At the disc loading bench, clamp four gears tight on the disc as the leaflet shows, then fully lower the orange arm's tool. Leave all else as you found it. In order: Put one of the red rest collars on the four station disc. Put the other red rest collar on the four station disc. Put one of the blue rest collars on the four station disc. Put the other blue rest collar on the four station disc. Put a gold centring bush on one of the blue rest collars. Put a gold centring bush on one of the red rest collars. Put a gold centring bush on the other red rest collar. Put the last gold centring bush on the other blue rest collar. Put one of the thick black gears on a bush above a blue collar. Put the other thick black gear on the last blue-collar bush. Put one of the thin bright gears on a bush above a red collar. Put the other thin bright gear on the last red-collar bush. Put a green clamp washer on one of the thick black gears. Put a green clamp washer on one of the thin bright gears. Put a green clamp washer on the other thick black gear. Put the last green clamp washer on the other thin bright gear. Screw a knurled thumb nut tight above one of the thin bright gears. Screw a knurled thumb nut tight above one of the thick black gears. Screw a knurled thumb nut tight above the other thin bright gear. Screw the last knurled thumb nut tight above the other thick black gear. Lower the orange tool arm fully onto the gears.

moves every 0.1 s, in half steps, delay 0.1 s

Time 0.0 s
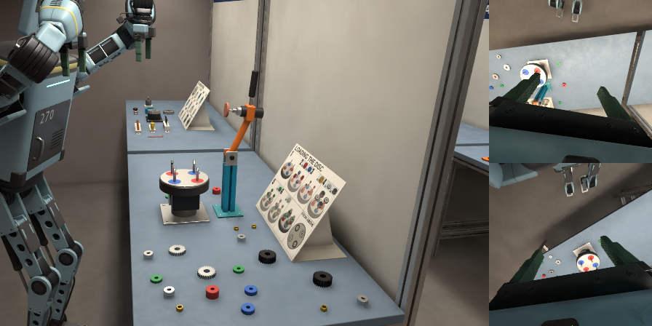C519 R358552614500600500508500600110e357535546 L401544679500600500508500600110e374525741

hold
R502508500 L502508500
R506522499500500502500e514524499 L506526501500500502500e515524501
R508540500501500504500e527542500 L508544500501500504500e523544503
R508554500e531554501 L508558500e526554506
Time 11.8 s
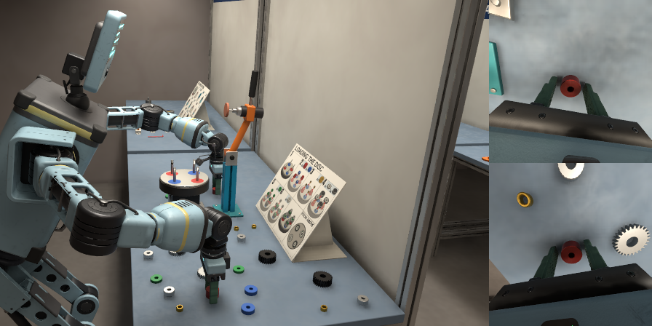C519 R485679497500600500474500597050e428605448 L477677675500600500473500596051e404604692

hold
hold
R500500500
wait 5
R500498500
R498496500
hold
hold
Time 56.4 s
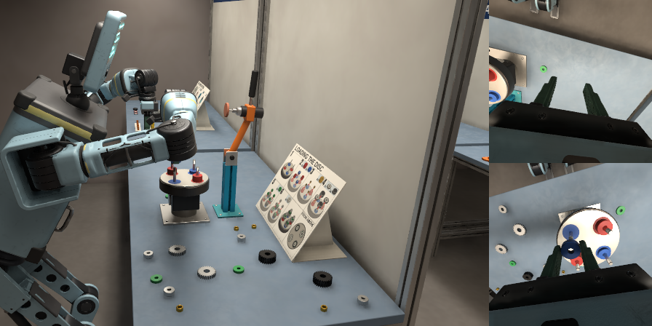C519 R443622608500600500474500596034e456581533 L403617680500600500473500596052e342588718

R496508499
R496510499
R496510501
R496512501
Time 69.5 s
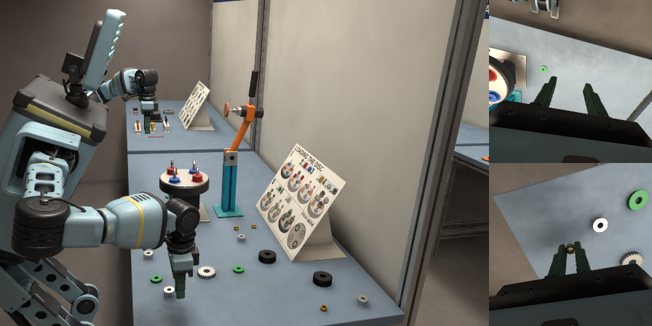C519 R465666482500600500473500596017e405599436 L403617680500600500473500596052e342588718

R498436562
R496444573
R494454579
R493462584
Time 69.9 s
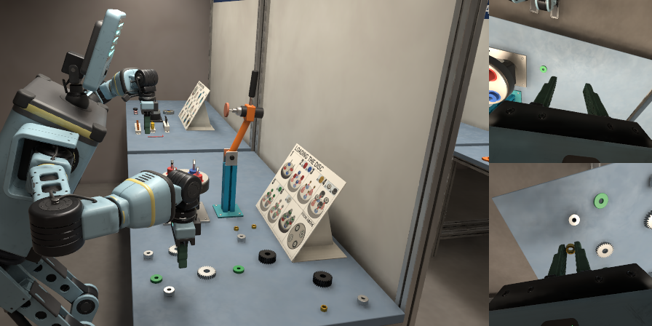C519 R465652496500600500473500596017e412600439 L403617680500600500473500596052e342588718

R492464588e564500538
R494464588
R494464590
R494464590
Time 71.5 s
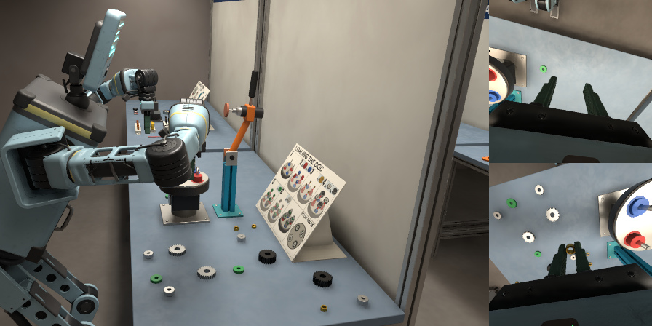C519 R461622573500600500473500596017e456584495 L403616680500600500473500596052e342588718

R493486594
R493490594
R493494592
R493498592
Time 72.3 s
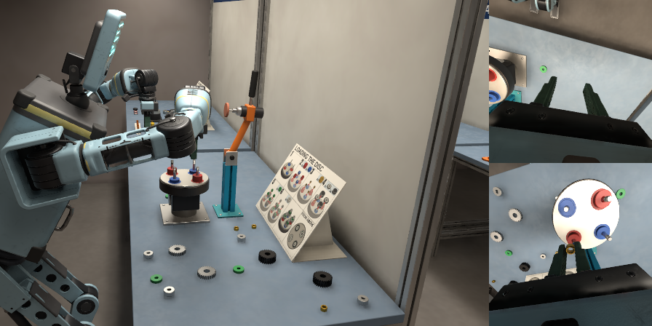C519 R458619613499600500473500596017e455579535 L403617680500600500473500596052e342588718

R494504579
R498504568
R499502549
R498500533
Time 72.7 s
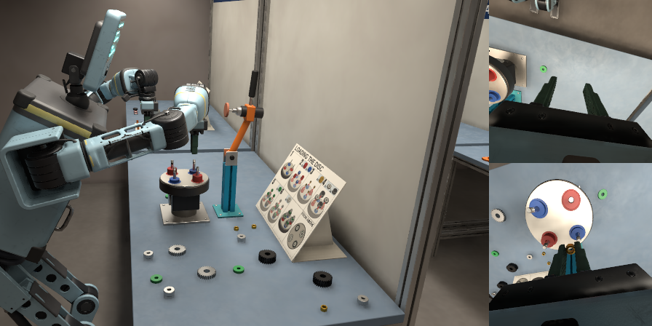C519 R457620630499600500473500596017e448579553 L403617680500600500473500596052e342588718

R500498516
hold
R500500500
hold
hold
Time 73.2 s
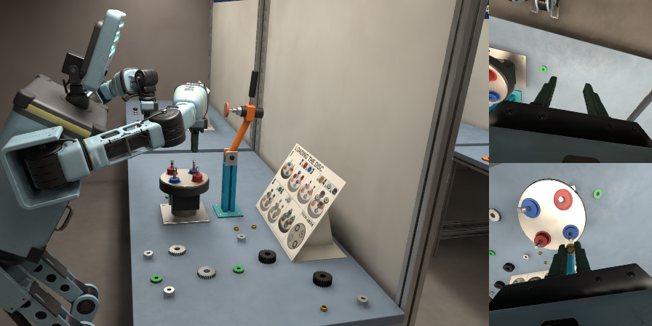C519 R457620633500600500473500596017e445579558 L403617680500600500473500596052e342588718

R500504500
R498508500
R498512500
R500512500
R500512500
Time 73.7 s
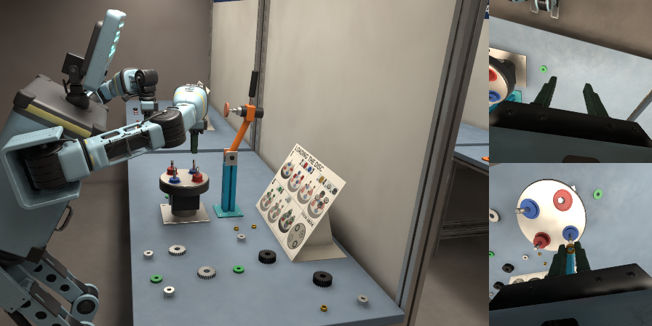C519 R457621633500600500473500596017e445580558 L403617680500600500473500596052e342588718

R500512500
R500512500
R498510500
R498510499
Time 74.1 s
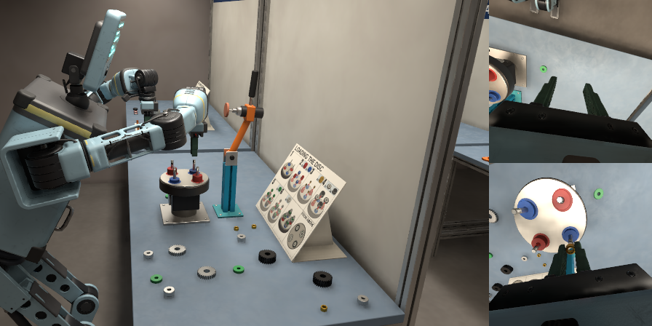C519 R457624633500600500473500596017e446581557 L403617680500600500473500596052e342588718

R498510499
R500510500
R500510500
R500508500
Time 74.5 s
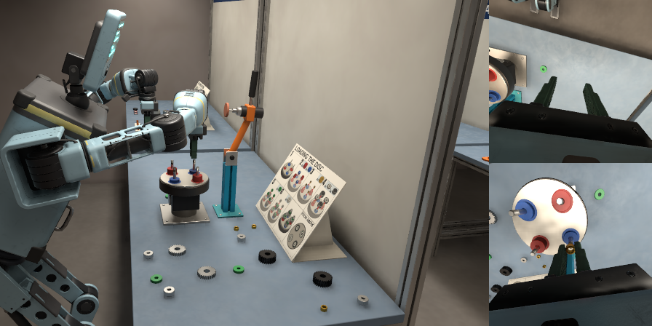C519 R456626633500600500473500596017e446583557 L403617680500600500473500596052e342588718

R502506500
R502506500
R500506500
R500506500
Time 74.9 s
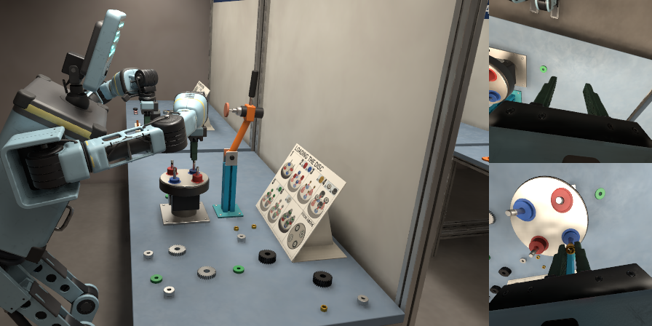C519 R457628633500600500473500596017e447583557 L403617680500600500473500596052e342588718

R500506500
R498510500
R498512500
R498512500
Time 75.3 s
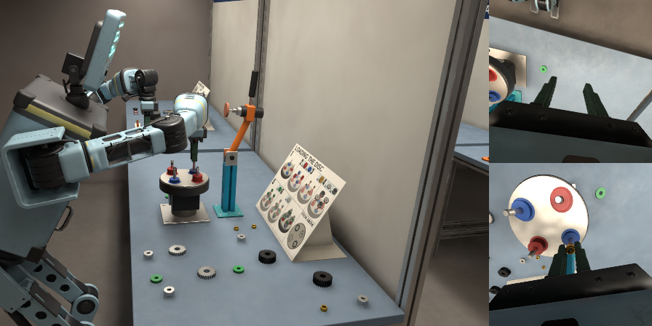C519 R457629633500600500473500596017e447584557 L403617680500600500473500596052e342588718

R498512499
R498510499
R498512499
R498512499
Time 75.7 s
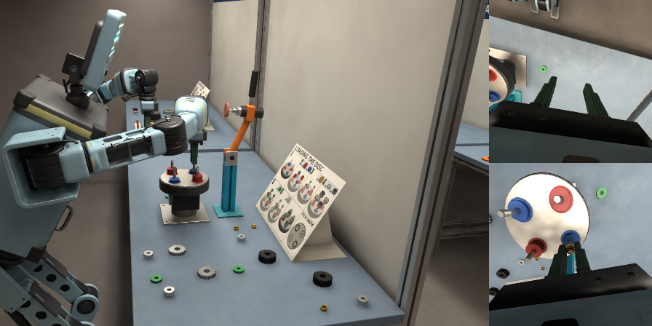C519 R457631633500600500473500596017e447585556 L403617680500600500473500596052e342588718

R498514499
R498500500
hold
hold
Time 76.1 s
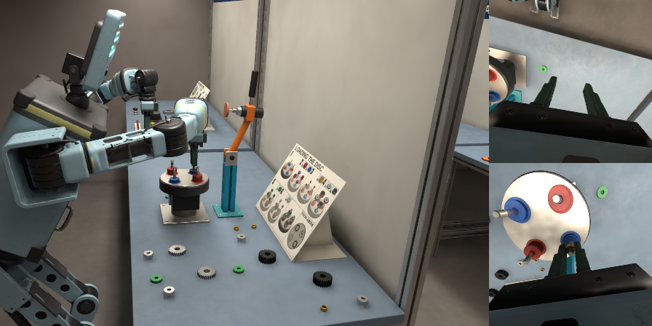C519 R457633633500600500473500596017e447586556 L403617680500600500473500596052e342588718

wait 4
R500500498
R500502500
R500504500
R500504498
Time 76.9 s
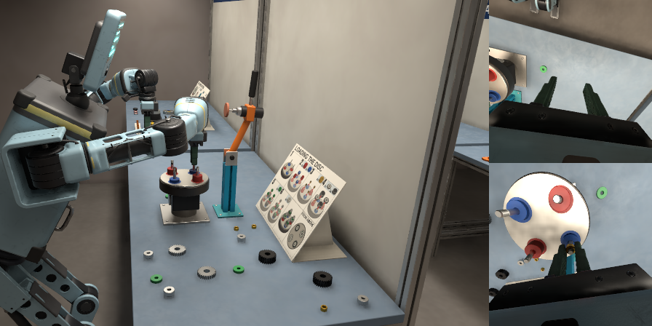C519 R457632633500600500473500596017e447586556 L403617680500600500473500596052e342588718

R500506498
R498510499
R498512499
R498512499
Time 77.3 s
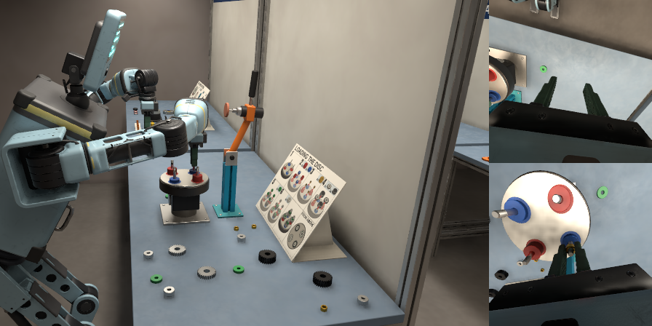C519 R457634633500600501473500596017e447586556 L403617680500600500473500596052e342588718

R498514499
R498512499
R498510499
R498508500
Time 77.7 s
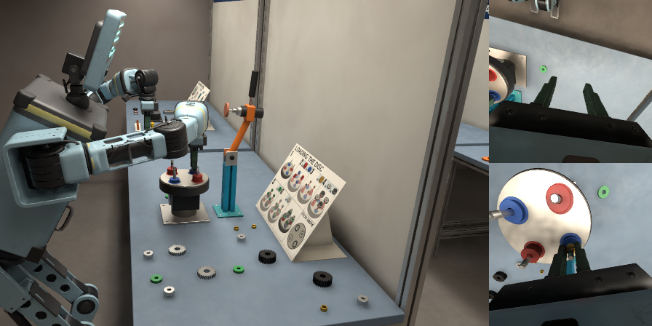C519 R457636633500600500473500596017e448588556 L403617680500600500473500596052e342588718

R498506500
R498504500
hold
R500502498
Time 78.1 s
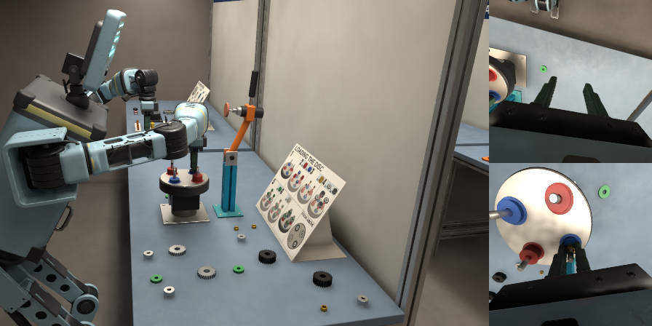C519 R457637633500600500473500596017e448588556 L403617680500600500473500596052e342588718

R500502498
R500504500
hold
R500502500
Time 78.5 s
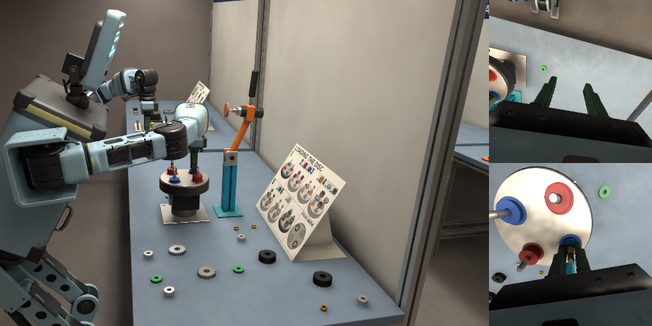C519 R457638633500600500473500596017e448589556 L403617680500600500473500596052e342588718

hold
hold
R500502500500500500516
hold
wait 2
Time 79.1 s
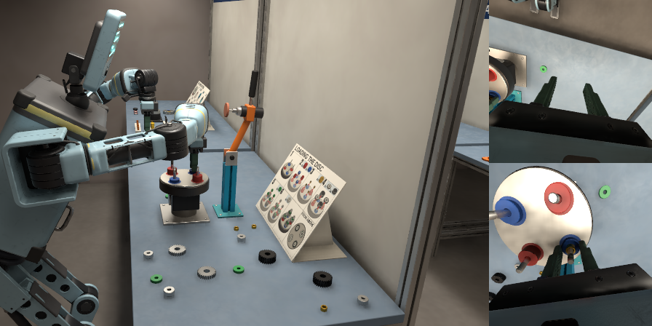C519 R457638633500600500473500596033e448589556 L403617680500600500473500596052e342588718

R500492500
R498476500
R500456498
R501440494
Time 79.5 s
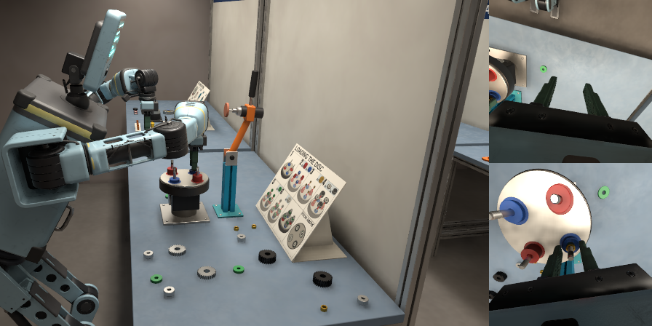C519 R457635633500600500473500596033e448588556 L403617680500600500473500596052e342588718

R506438474
R514448445
R523468421500498500500
R526486410500494500500
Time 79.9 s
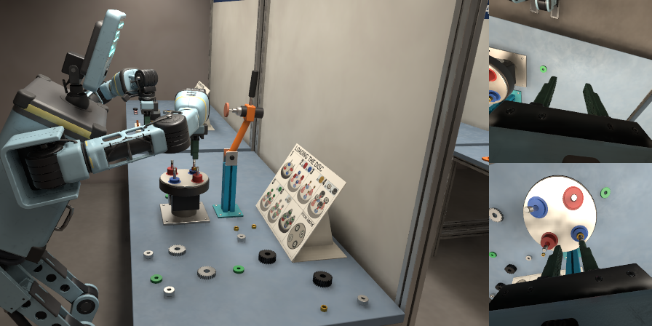C519 R459623625500600500473500596033e449582551 L403617680500600500473500596052e342588718

R528500407499492502500
R528504409499492502500
R529506411500492500504
R528506409500490500500
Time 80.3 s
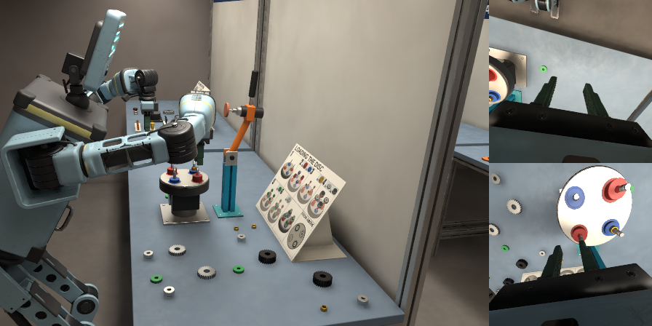C519 R464622605500600501468499595033e456582532 L403617680500600500473500596052e342588718

R536510418498490500500
R551522437498492500500
R565536462498492500500
R572548493500490500500
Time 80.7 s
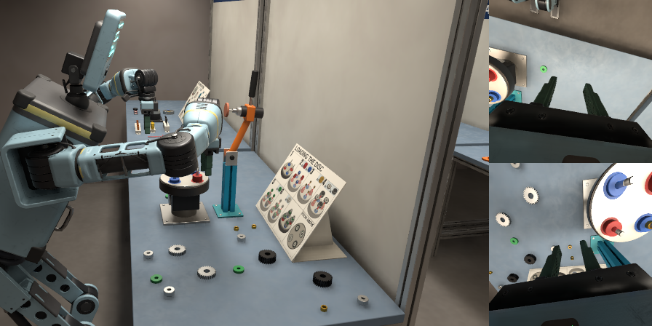C519 R474626589500600500461500592037e459585515 L403617680500600500473500596052e342588718

R575556513500490500500
R577560521500492500503
R573562522500492498500
R565570522500490498496
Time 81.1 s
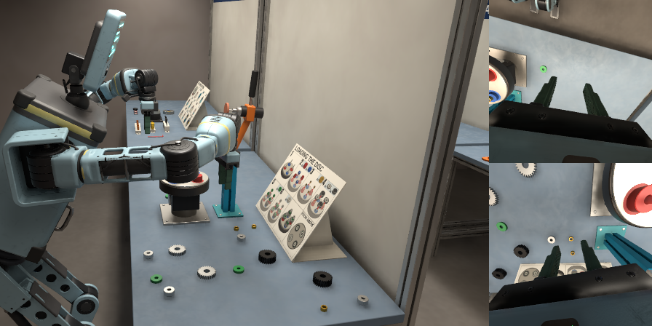C519 R490638591499600500455499589040e459592519 L403617680500600500473500596052e342588718

R551578517500492498500
R533588511500496498500
R516588507
R505578505501498498500
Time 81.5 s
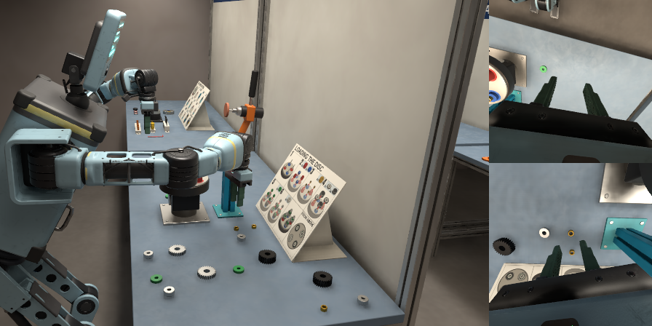C519 R499656594499600499451500587035e459600528 L403617680500600500473500596052e342588718

R503562503
R500546502
R498528500500500500500
R500512500
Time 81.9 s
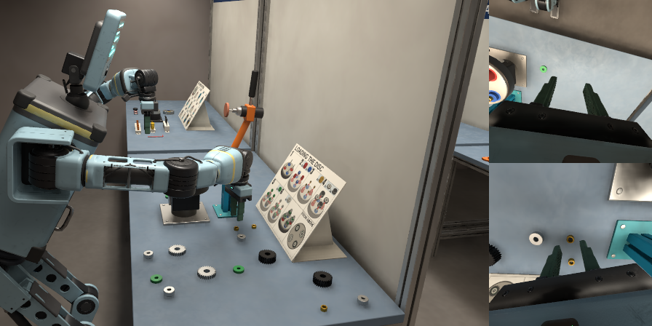C519 R500668594500600500450500587035e458607529 L403617680500600500473500596052e342588718

hold
hold
R498508499500500500497
R498516499500500500495
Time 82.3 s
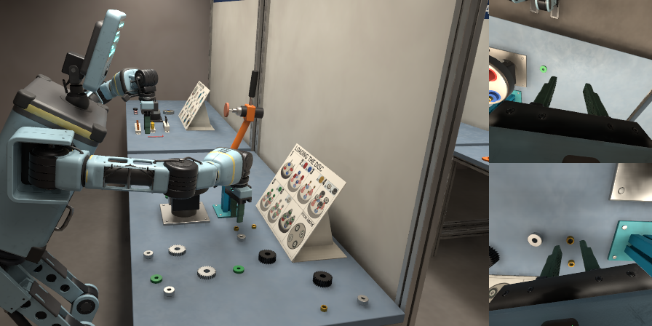C519 R500669594500600500450500587035e458607529 L403617680500600500473500596052e342588718

R500524498
R502528500
R500532500
R498528500
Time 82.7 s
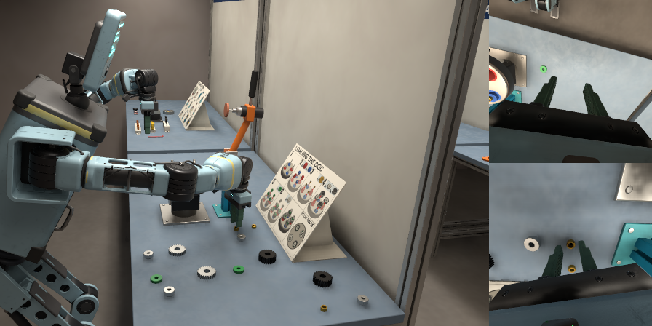C519 R500674594500600500450500587030e458610530 L403617680500600500473500596052e342588718

R498522500
R500514500500500500503
R500508500
hold
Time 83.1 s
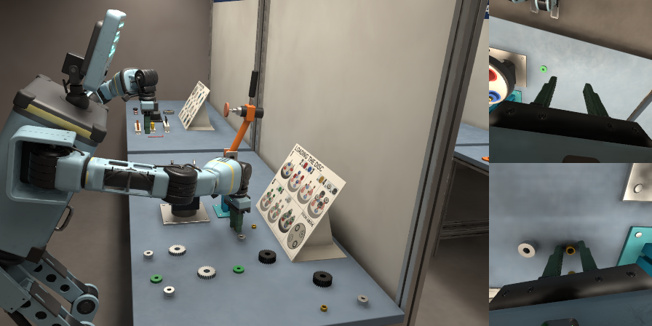C519 R499678594500600500450500587033e457612530 L403617680500600500473500596052e342588718

R500500500500500500495
R500500500500500500488
hold
hold
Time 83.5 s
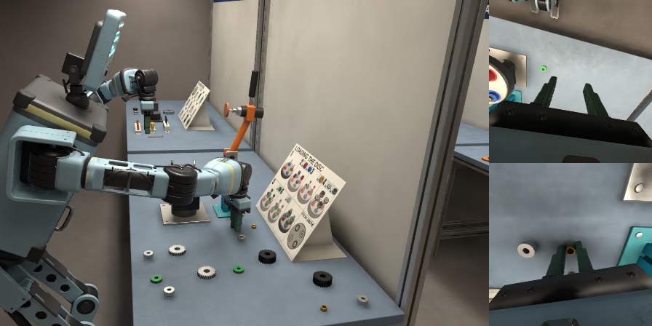C519 R499679594500600500450500587021e457613530 L403617680500600500473500596052e342588718

hold
R500500500500500500479
hold
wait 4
R500484500
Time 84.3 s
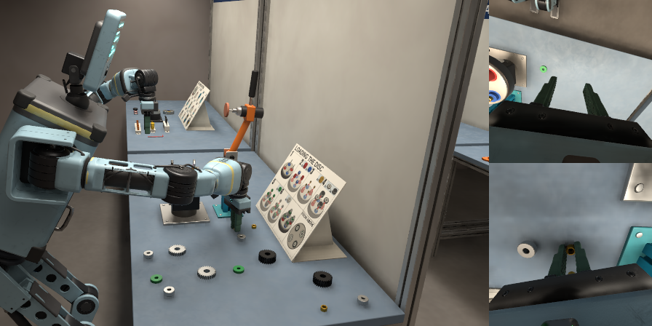C519 R499679594500600500450500587017e457613530 L403617680500600500473500596052e342588718

R500464500
R502442500
R502428500500502500500
R500416498500506500500
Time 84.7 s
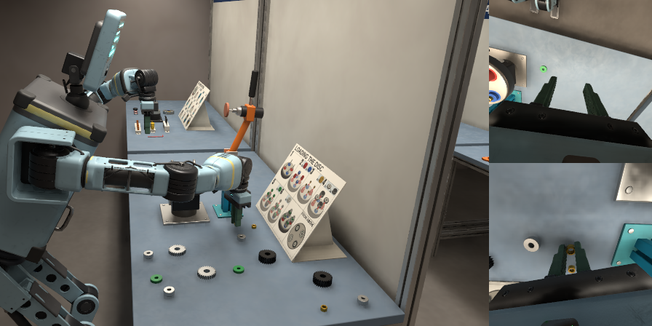C519 R500672594500600500450500587017e458609529 L403617680500600500473500596052e342588718

R495408497500508500500
R490404494500510500500e505444485
R483406488500510502500
R470410485500510502500
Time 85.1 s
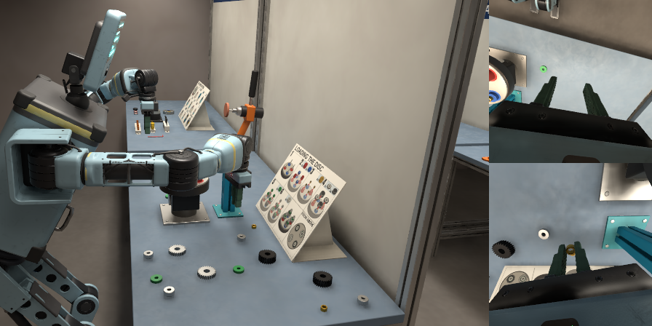C519 R499652593501600500455500589017e459599527 L403617680500600500473500596052e342588718

R459414483500510500500
R448424481498510500500
R440432479499510502500
R430440483500510502500
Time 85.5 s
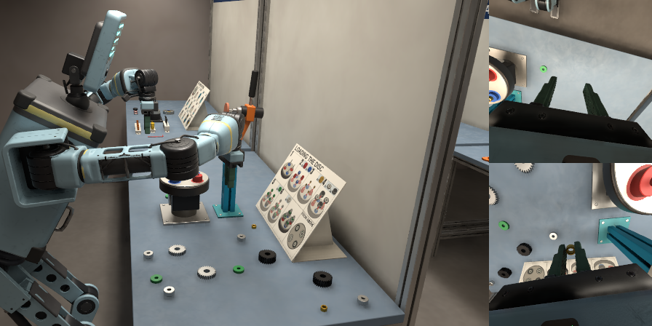C519 R490634589501600500462500593017e459589519 L403617680500600500473500596052e342588718

R424446493500510502500
R424458518500510502500
R428468545500510500500
R441482571498508500500
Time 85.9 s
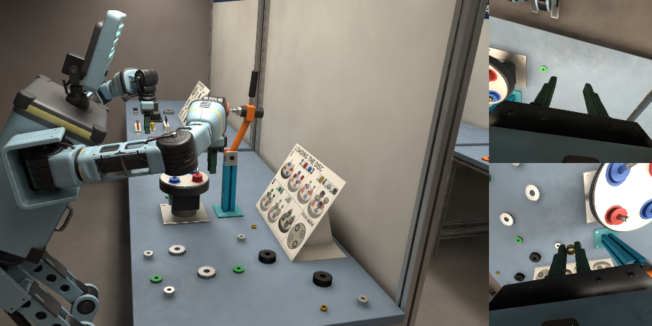C519 R475622589500600501469499595017e458584515 L403617680500600500473500596052e342588718

R456492584500506502500
R471500577
R480504562
R486506546
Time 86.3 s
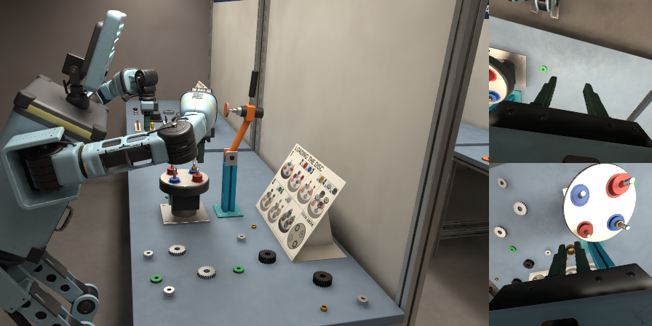C519 R465620605499600500474500596017e457581530 L403617680500600500473500596052e342588718

R489506533
R494504520
hold
hold
